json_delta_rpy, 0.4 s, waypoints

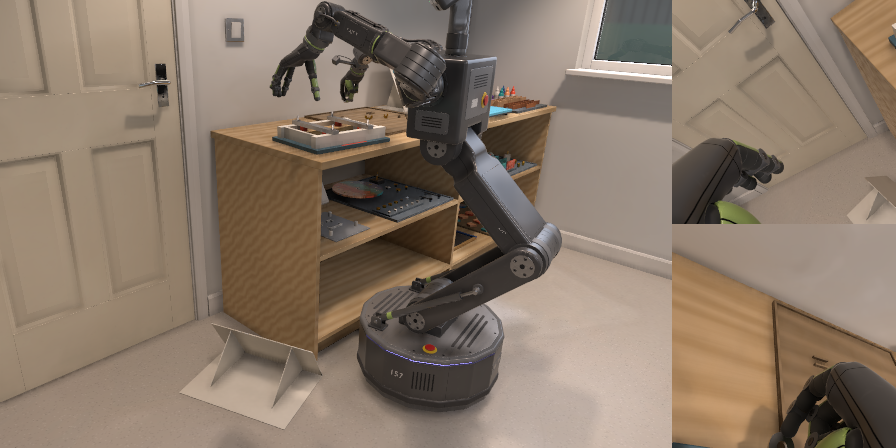R 533 -213 937, 0 0 -100, 81 -58 0, 6, tips 18 31 107, 18 60 109, 7 45 65, -10 42 58, -22 41 52. L 283 432 1057, 0 0 -100, -100 0 0, 96, tips 15 12 123, 21 -106 124, 4 -106 125, -13 -107 122, -28 -104 102. Base. Camera -586 1580 1254, 50 -78 -37, -83 -55 3

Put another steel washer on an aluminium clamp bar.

{"right": {"position": {"x": 9.9, "y": 78.4, "z": -3.9}, "rotation": {"roll": 0.1, "pitch": 0.0, "yaw": 0.9}, "grip": 0.00, "thumb": {"thumb_x": 0.0, "thumb_y": 3.2, "thumb_z": -2.4}, "index": {"index_x": 0.5, "index_y": -4.5, "index_z": -2.1}, "middle": {"middle_x": 0.0, "middle_y": 0.0, "middle_z": 0.5}, "ring": {"ring_x": -0.2, "ring_y": 0.1, "ring_z": 0.4}, "little": {"little_x": 0.7, "little_y": 0.2, "little_z": 0.6}}, "left": {"position": {"x": 0.2, "y": 0.7, "z": -0.3}}, "base": {"forward": 0.0, "left": -0.1, "turn_left": 0.0}}
